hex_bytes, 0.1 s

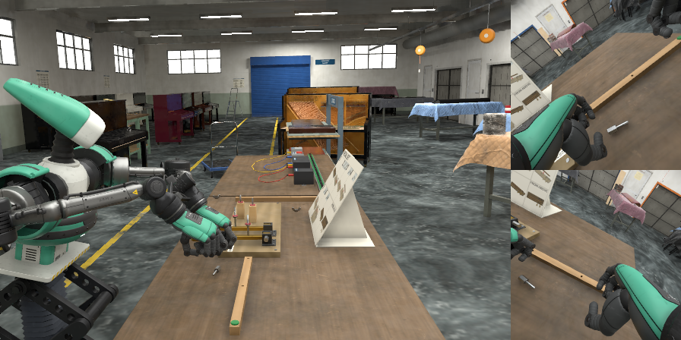R -133 413 1069, 1 98 22, 100 0 -6, 14, tips 17 27 106, 17 67 108, 6 44 74, -10 40 66, -21 39 59. L -119 472 1268, 2 99 -13, -98 5 19, 15, tips 17 -26 106, 17 -68 107, 6 -44 74, -10 -40 66, -22 -39 60. Base. Camera 1376, 0 18 98, 100 2 0

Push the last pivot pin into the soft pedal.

8027FB800800800800DAE8008008008008008008008008008008008008008008008237FC8577D0822806D7E800800800800800800800800800800800800800800800800800800
